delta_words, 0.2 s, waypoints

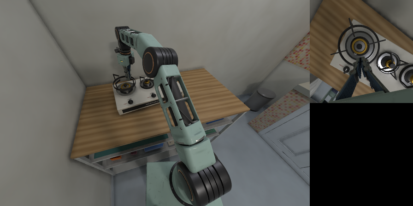R -192 446 634, -10 99 4, 39 0 92, 3. Camera 1513, 0 75 66, 100 0 0

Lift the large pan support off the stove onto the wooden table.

R up 5 tipaway 0 close 2
